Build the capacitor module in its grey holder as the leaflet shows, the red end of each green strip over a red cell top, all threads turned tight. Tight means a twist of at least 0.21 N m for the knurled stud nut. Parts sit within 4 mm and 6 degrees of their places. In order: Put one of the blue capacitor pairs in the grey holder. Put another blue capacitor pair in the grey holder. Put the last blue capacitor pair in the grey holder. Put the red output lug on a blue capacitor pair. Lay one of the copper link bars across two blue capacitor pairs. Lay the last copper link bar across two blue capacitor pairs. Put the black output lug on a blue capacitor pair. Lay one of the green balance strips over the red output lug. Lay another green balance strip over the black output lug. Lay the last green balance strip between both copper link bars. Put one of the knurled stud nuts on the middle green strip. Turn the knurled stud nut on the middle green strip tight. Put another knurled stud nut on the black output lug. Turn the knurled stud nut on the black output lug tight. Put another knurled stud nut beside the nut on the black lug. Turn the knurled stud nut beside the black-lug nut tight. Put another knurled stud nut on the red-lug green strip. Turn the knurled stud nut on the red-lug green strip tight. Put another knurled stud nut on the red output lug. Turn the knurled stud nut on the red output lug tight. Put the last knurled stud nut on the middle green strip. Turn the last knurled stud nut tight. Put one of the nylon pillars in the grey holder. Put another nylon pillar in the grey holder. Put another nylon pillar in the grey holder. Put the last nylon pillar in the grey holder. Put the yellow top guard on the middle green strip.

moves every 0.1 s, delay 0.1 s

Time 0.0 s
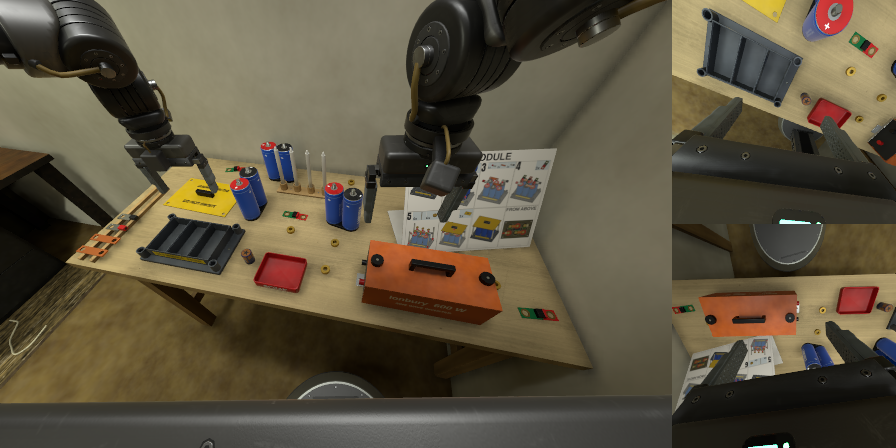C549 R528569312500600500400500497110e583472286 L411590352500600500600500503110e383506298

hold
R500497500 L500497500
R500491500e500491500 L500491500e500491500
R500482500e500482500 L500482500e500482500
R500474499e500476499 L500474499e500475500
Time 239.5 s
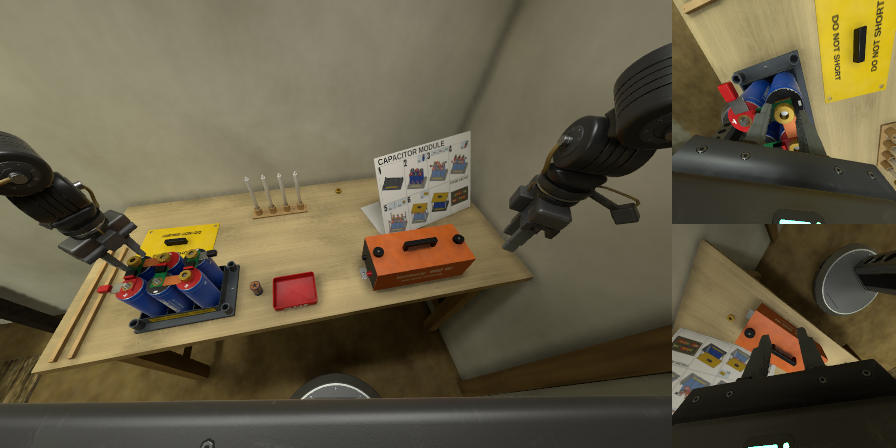C549 R591597323500600500454500411037e638514288 L371625323500600500533500594035e350534270

L500499500500475500500
L500498500500452500500
L500499500500439501500
L500499500500436501500
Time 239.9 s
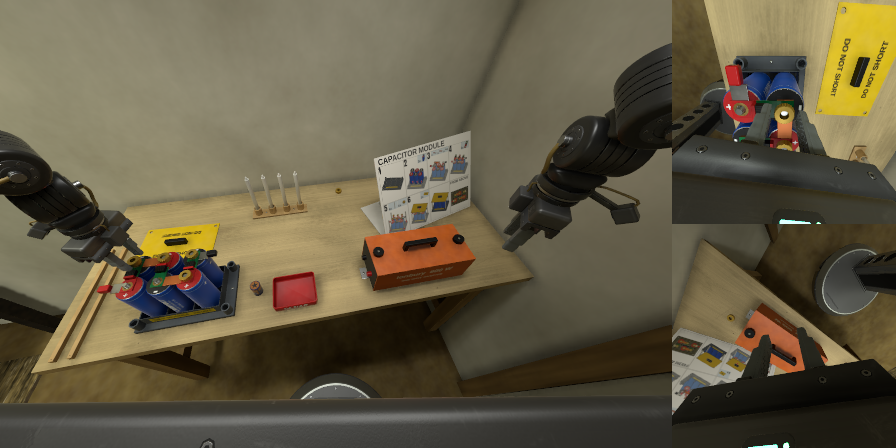C549 R591597323500600500454500411037e638514288 L371624323500600500479500598035e350536270

L500500499500436500500e500502500
L500500500500435500500
L501500500500436500500
L501500500500436501500
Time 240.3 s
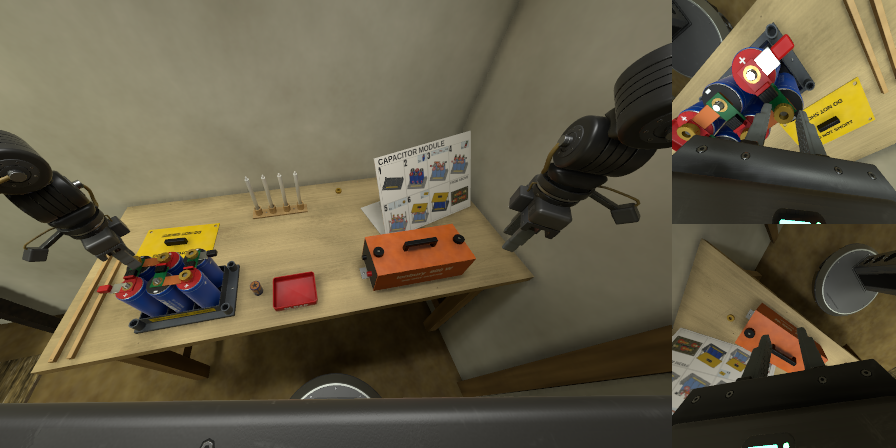C549 R591597323500600500454500411037e638514288 L371624323500600499411500546035e350537270

L500500499500437501500e499501499
L500500500500436501500
L500500500501436501500
L500500500500436501500
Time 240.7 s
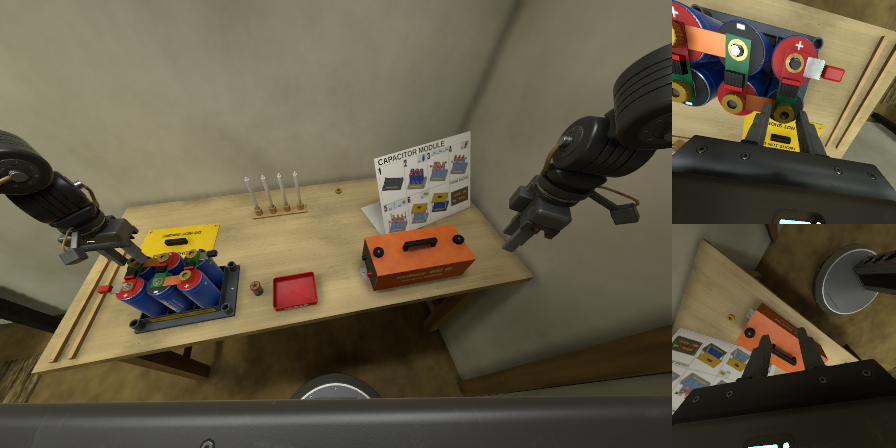C549 R591597323500600500454500411037e638514288 L371625323500600500408499460035e349538270

L500499500500436500500e500502500
L500499500500435500500
L500500500500435500500
L500500500500436501500e499501499
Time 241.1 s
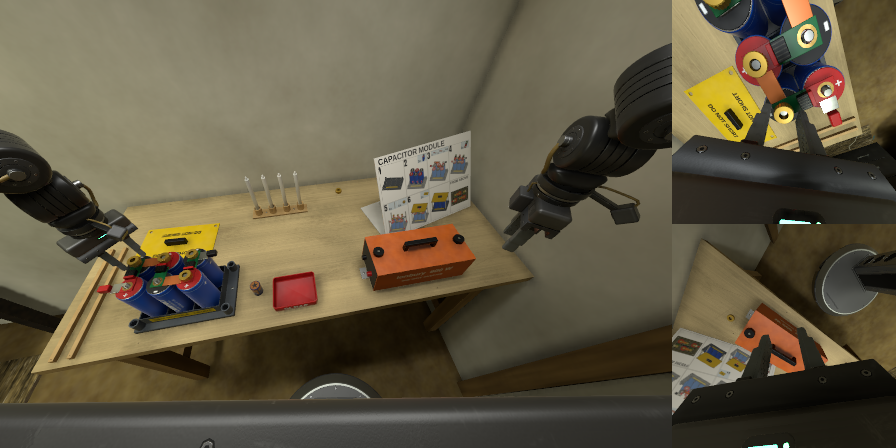C549 R591597323500600500454500411037e638514287 L371624323500600499473500404035e349539269

L500500500500435501500
L500500500500436501500
L500500500500436500500e499502499
L500500500500436500500
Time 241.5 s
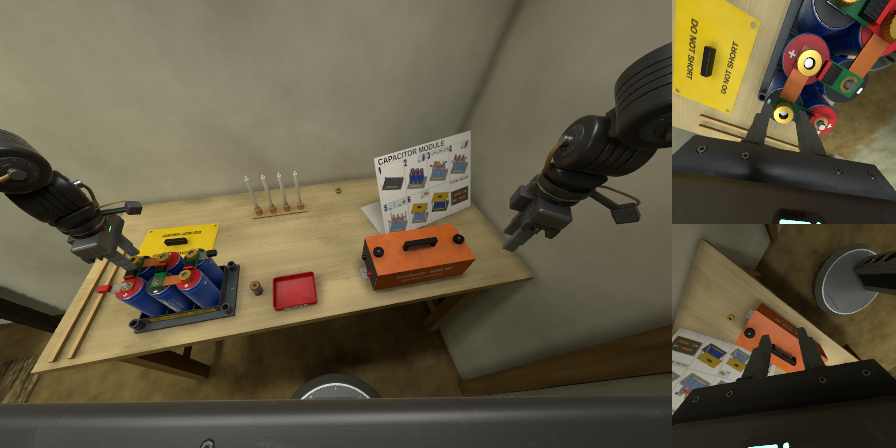C549 R591597323500600500454500411037e638514287 L371624323500600500558500419035e349540269

L500500500500436500500
L500500499500436501500e500500500
L500500500500436501500e501495501
L501499500500437500500
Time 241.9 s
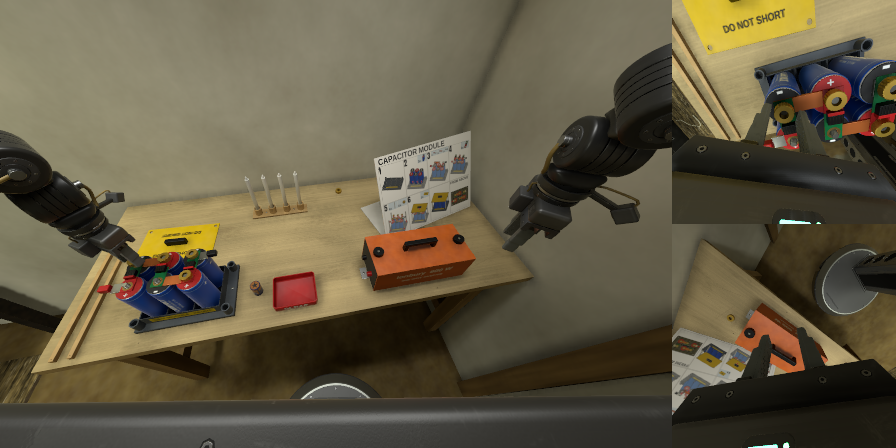C549 R591597323500600500454500411037e638514288 L371624323499600499600500494035e349540270

L500500500500436500500e500500500
L500500499500439500500
L500500500500461500500
hold
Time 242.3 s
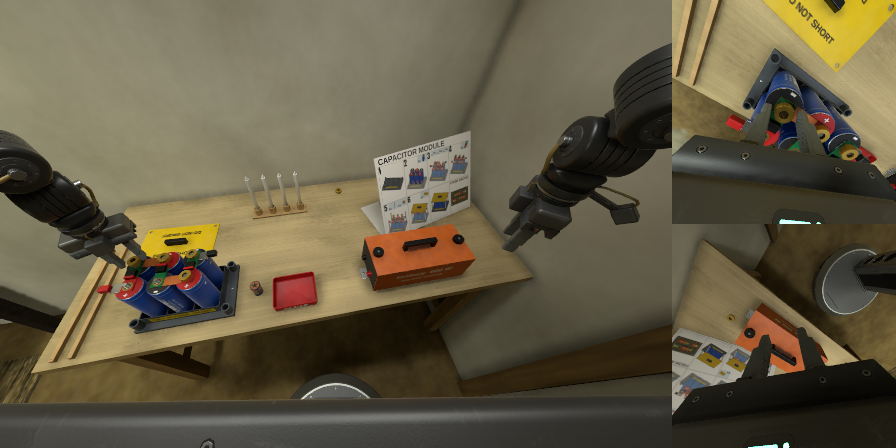C549 R591597323500600500454500411037e638514288 L371624323500600499576500565035e349540269

L500500500500497500500
hold
hold
hold
L500500500500500500465
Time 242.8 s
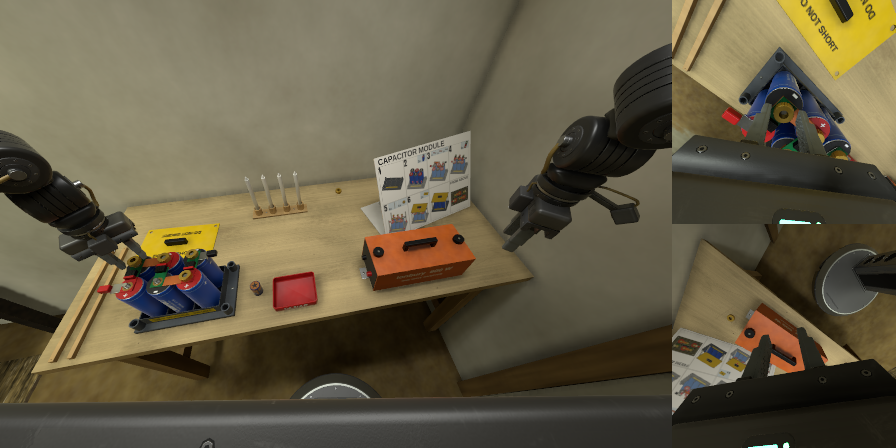C549 R591597323500600500454500411037e638514288 L371624323500600499574500567035e349541269

hold
hold
hold
L500500500500514500500
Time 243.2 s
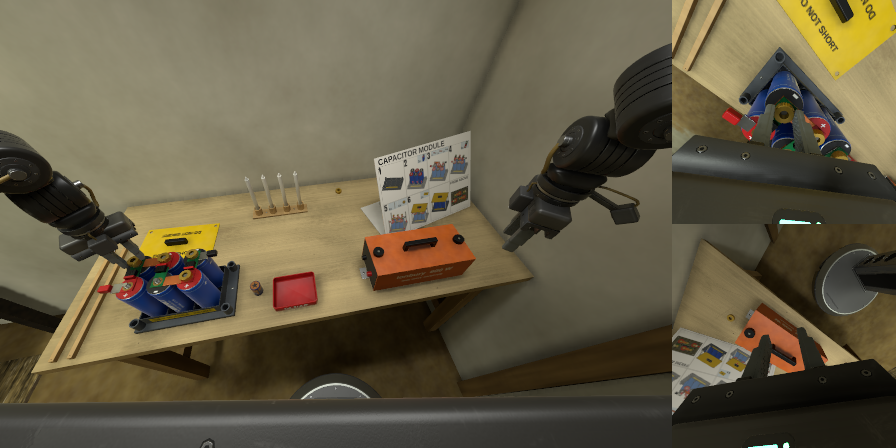C549 R591597323500600500454500411037e638514288 L371624323500600499574500567026e349541270

L500500500500537500500e499496498
L500500500500556500500
L500500500500563500500
L500500500500564500500e499497498
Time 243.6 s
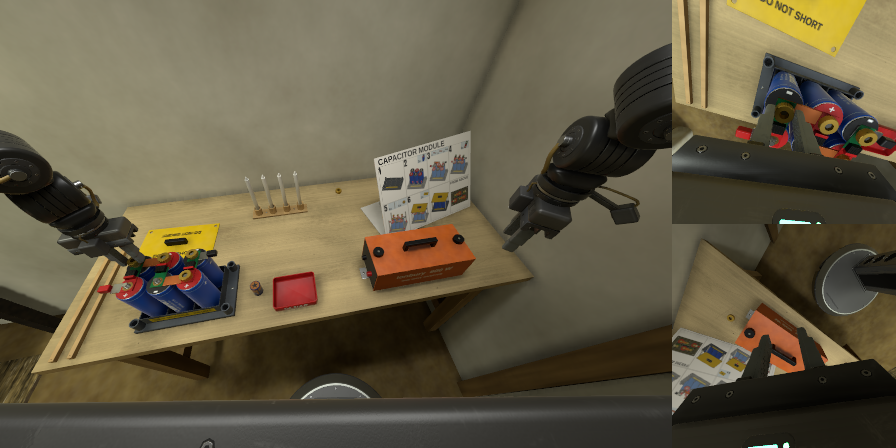C549 R591597323500600500454500411037e638514288 L371625323500600499600500509026e349540270

L500500500500564499500
L500500500500565499500
L500500500500564500500e500496499
L500500500500564500500
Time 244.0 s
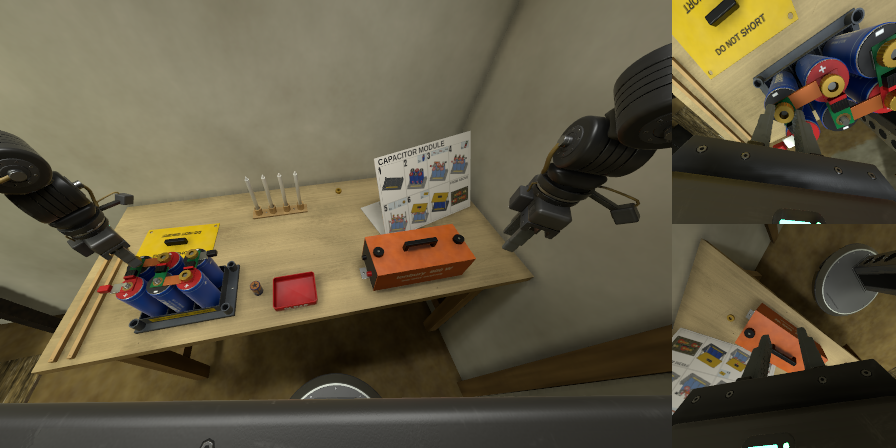C549 R591597323500600500454500411037e638514288 L371625323500600500569500428026e349539269

L500500500500564500500
L500500500500565500500e501497501
L500500499500564500500
L500500499500564500500
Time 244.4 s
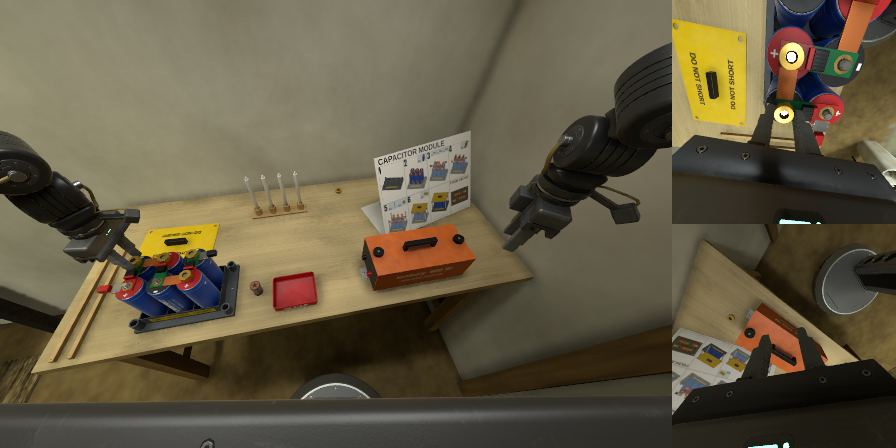C549 R591597323500600500454500411037e638514288 L371625323499600500487500401026e350537270

L500500499499563499500e501497501
L501500499499563500500
L500500499500564500500e502493501
L500500499500564500500
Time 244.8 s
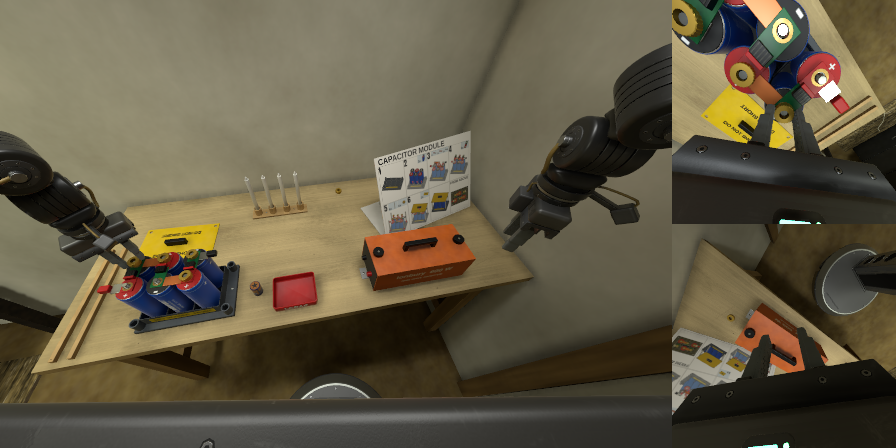C549 R591597323500600500454500411037e638514287 L371625323499600500416500446026e350536270

L500500499499565499500
L500500499499565500500
L500500499500565500500
L500500499500564499500
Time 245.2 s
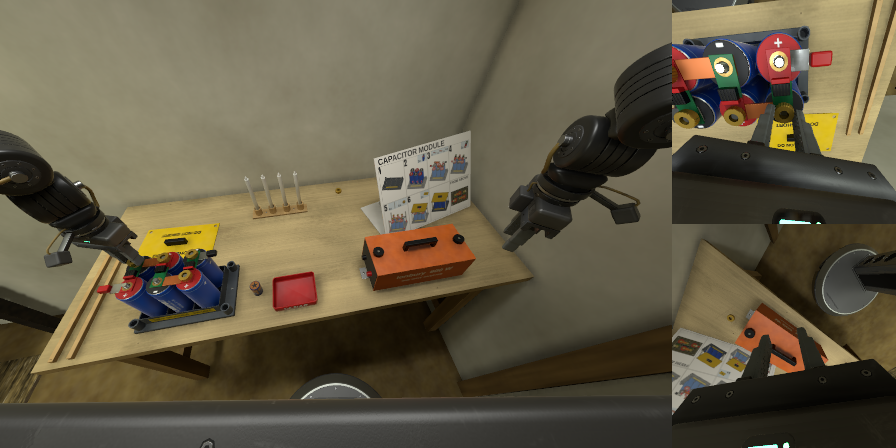C549 R591597323500600500454500411037e638514287 L371625323499600500405500532026e350535270

L500500499500564499500
L500500499499564500500
L500500499499564500500
L500500499499564500500
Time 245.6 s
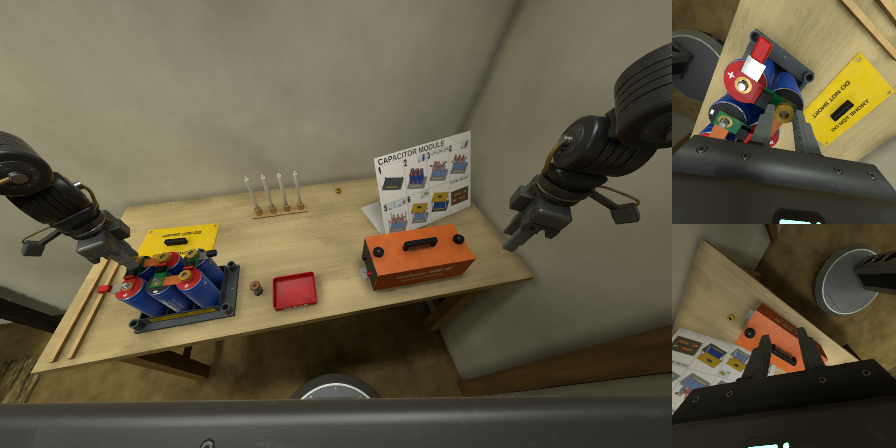C549 R591597323500600500454500411037e638514287 L371625323499600500466500594026e350535270

L500500499500564499500
L500500499500552499500e501496500
L500500499499527500500
hold
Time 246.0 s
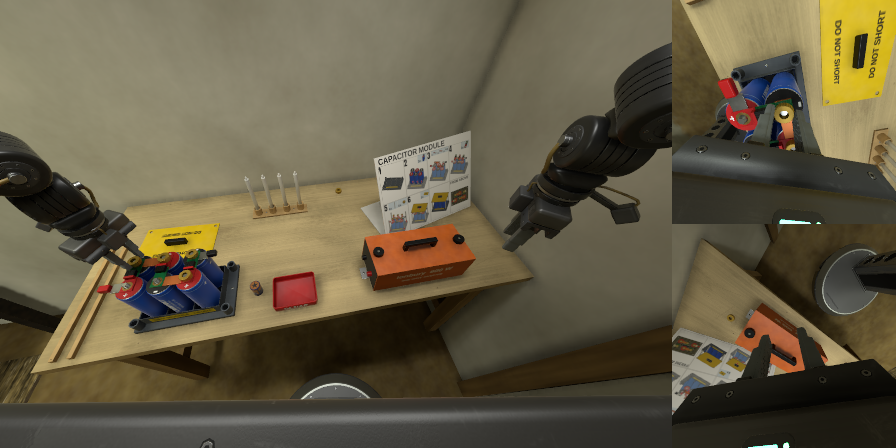C549 R591597323500600500454500411037e638514288 L371625323500600500532500595026e350534270

hold
hold
L500500499500500500510
L500500499500500500509
hold
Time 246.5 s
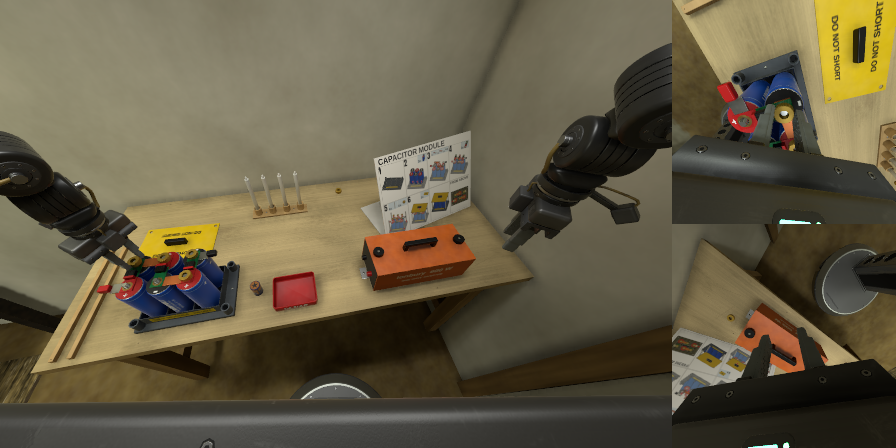C549 R591597323500600500454500411037e638514287 L371625322500600500533500594031e350534270

hold
L500499501500496500500
L500499501500475500500
L500498500500452500500
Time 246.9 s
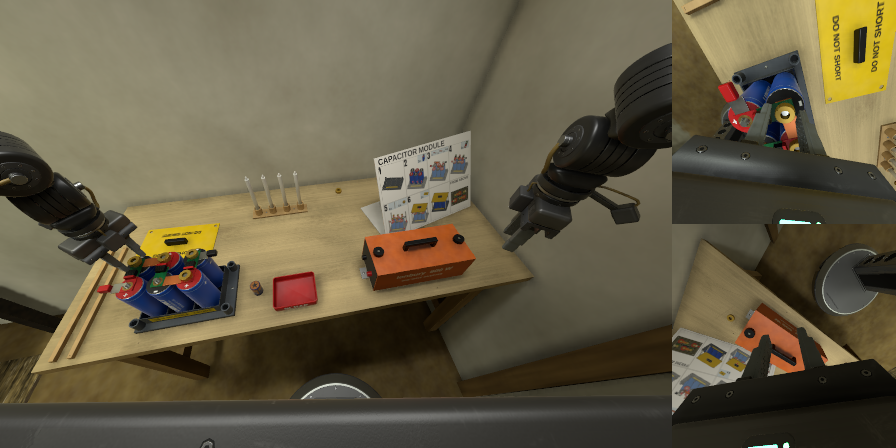C549 R591597323500600500454500411037e638514288 L371625323500600500529500596035e350534270

L500499499500439500500
L500500500500436500500e499501499
L499500500500435500500
L500500500500435501500
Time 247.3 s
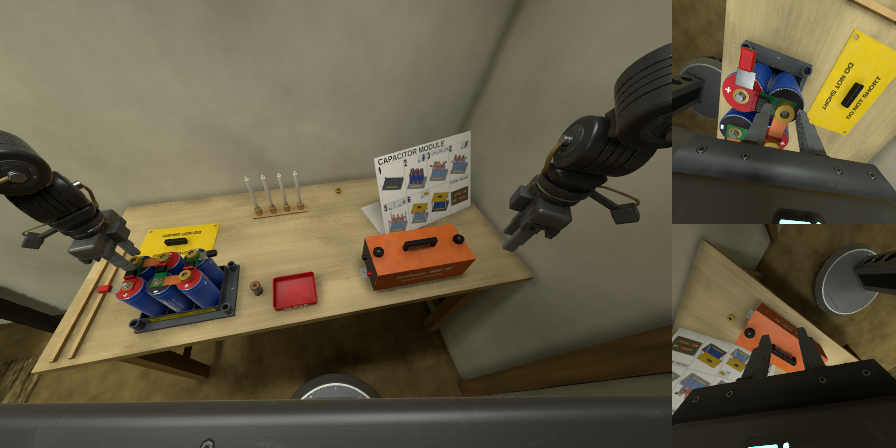C549 R591597323500600500454500411037e638514288 L371625323500600500449500586035e350535270

L500500500500436501500
L500500500500436500500e499503499
L500500500501436500500
L500500499500436500500
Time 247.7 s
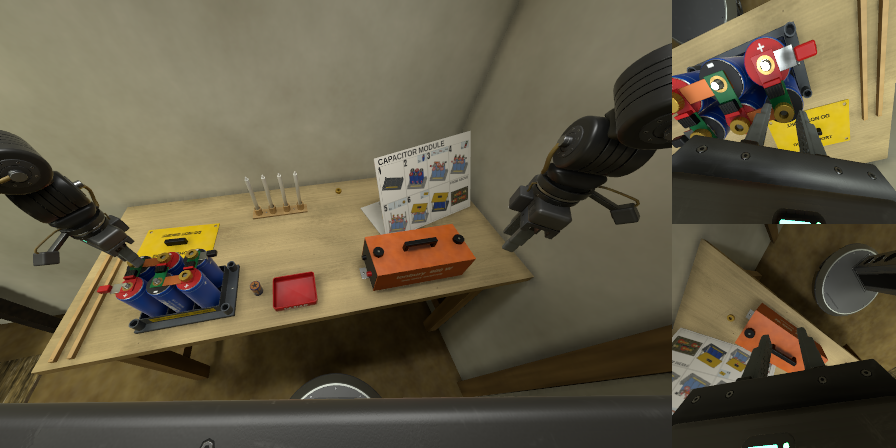C549 R591597323500600500454500411037e638514287 L371624323500600500401500515035e349537269

L500500499500436501500e500503501
L500499500500436501500
L501500501500437501500
L501500500500436500500e500501500
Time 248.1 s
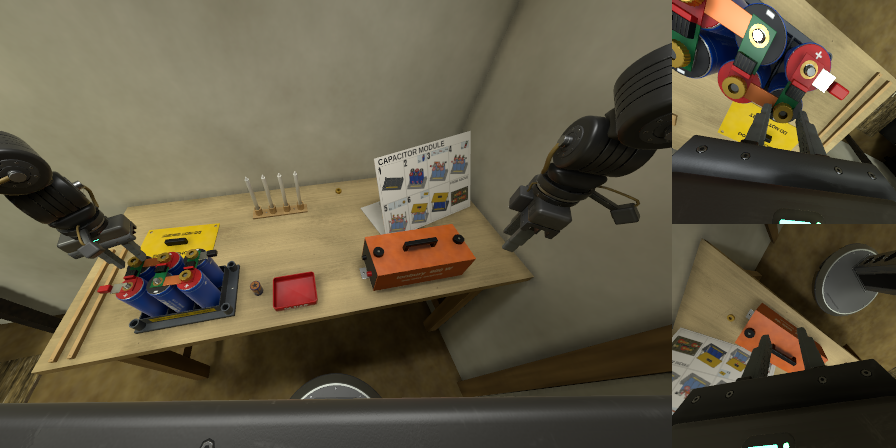C549 R591597323500600500454500411037e638514288 L371624323500600500426500433035e349539270

L500500500500436500500
L500499500500436500500
L500500500500436501500
L499500500500436501500e499501499
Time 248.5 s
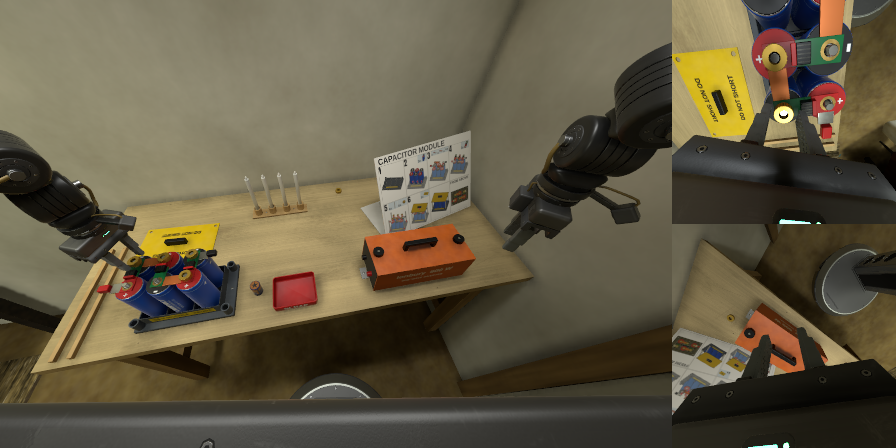C549 R591597323500600500454500411037e638514288 L371624323500600500505500400035e349539270

L500500500500435500500
L500500500500436500500
L500500499500436500500e500501500
L500500500500435501500
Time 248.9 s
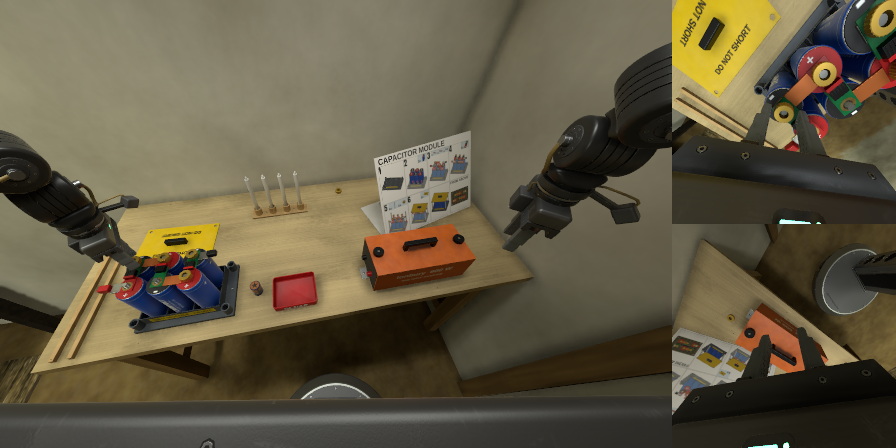C549 R591597323500600500454500411037e638514288 L371624323500600500581500441035e349540269

L500500500500435501500
L500500500500436500500
L500500499501436500500e500501499
L500500499500441500500
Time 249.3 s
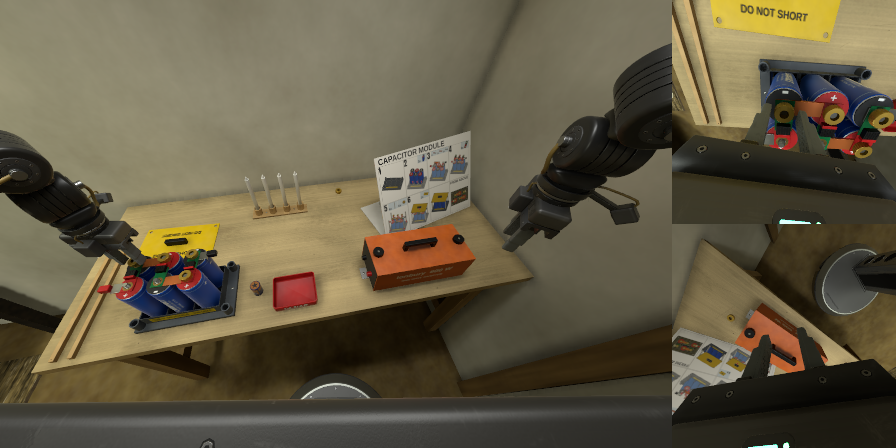C549 R591597323500600500454500411037e638514287 L371625323500600500597500526035e349541269

L500499500500461500500
L500500500500483500500
hold
hold
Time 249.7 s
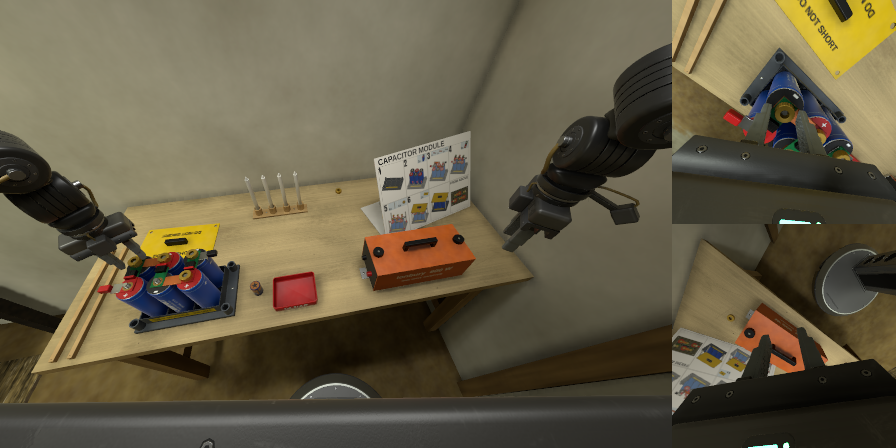C549 R591597323500600500454500411037e638514288 L371625323500600500575500567035e349541269

hold
L500499500500500500465
hold
hold
hold
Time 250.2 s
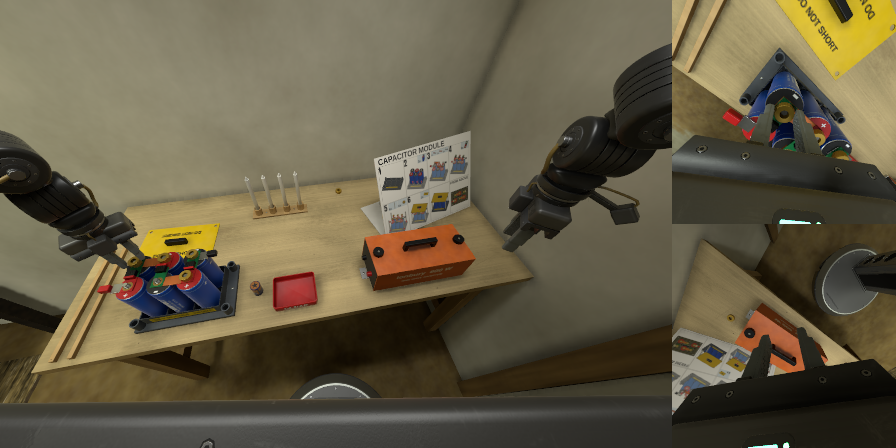C549 R591597323500600500454500411037e638514288 L371624323500600500575500566026e349541269

hold
hold
L500500500500514500500
L500500500500537500500
L500500500500556500500
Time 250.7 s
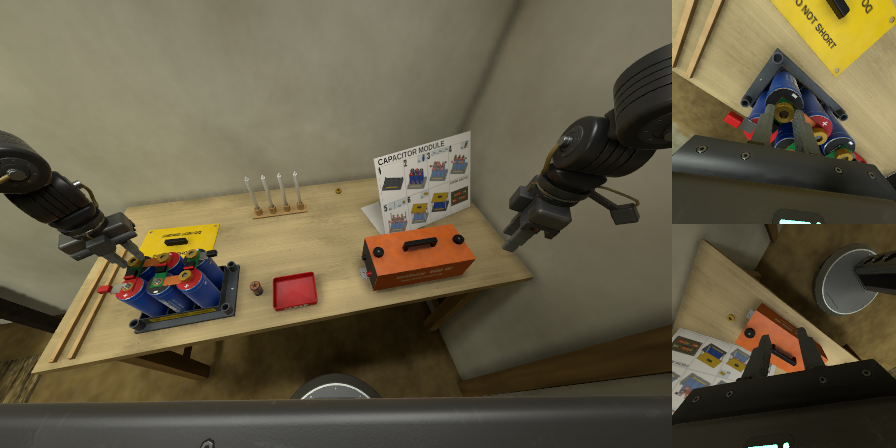C549 R591597323500600500454500411037e638514288 L371625323500600500587500548026e349541269

L500500500500562500500e501497501
L500500500500564500500
L500500500500564500500
L500500500500564499500e501496500
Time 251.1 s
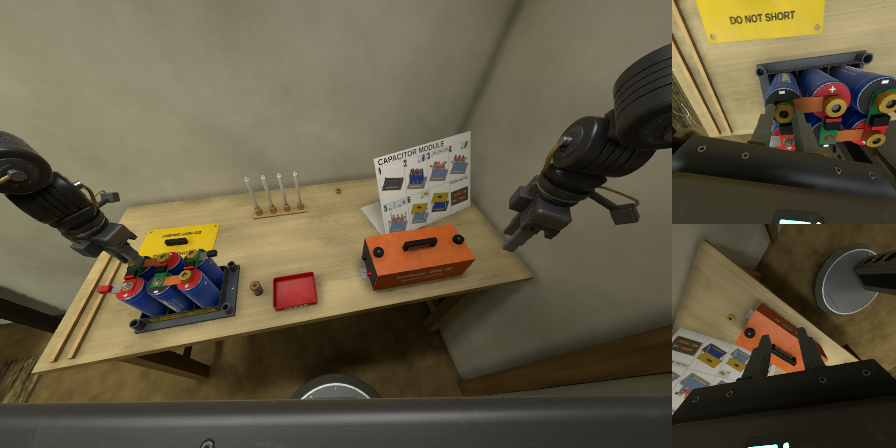C549 R591597323500600500454500411037e638514288 L371625323500600500594500465026e349541269

L500500500499565499500
L500500500500564500500
L500500500500565500500
L500500500500564500500e501496501
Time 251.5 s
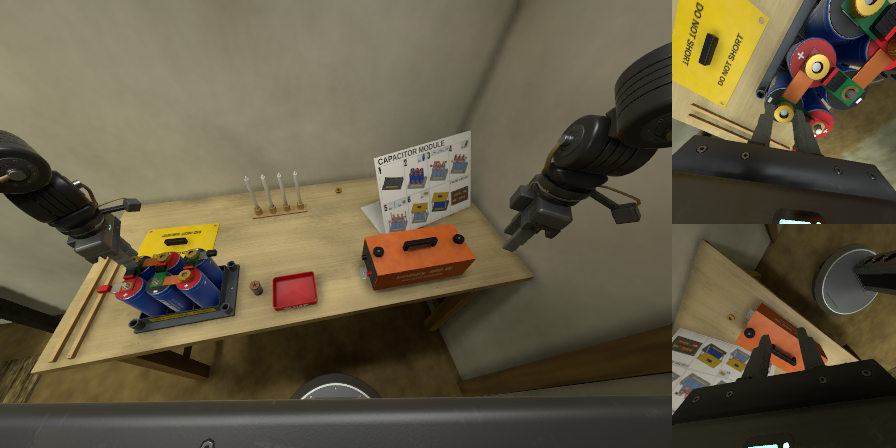C549 R591597323500600500454500411037e638514287 L371624323500600500532500405026e349539269

L500500500500565500500
L500500500500563500500
L500500500500564500500
L500500500500565499500e501495500
